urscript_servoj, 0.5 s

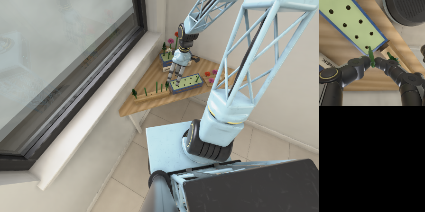R joints 24 23 22 126 -11 36 -139, 552 -30 985, -5 4 -100, -81 58 7, 3, tips 0 -13 175, 30 95 176, 0 13 178, -30 95 176. Torso joints 538. Camera 0 193 1667, 42 -7 -90, -16 -99 0
servoj([0.4212, 0.4031, 0.3909, 2.1968, -0.1840, 0.6323, -2.4216])
rq_move(250)
set_thumb([0.000, -0.013, 0.175])
set_index([0.030, 0.095, 0.176])
set_middle([0.000, 0.013, 0.178])
set_ring([-0.030, 0.095, 0.176])
set_torso([0.538])

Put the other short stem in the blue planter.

servoj([0.4246, 0.4528, 0.3568, 2.2514, -0.2380, 0.5331, -2.4237])
rq_move(255)
set_thumb([0.000, 0.014, 0.160])
set_index([0.030, 0.096, 0.176])
set_middle([0.000, -0.029, 0.149])
